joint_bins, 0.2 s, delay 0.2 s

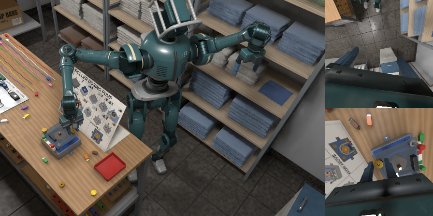R joints 96 126 -109 115 -100 78 -24, 172 -559 977, 1 -1 -100, 25 -97 1, 32. L joints 141 41 -102 85 127 -115 48, 397 232 1390, 0 0 -100, 0 100 0, 110. Torso joints 496. Base. Camera 1167 -655 2206, -59 36 -72, 40 91 12

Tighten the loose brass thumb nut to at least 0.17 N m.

124 127 130 129 129 125 40 74 128 128 128 128 128 128 128 255 128 128 128 128
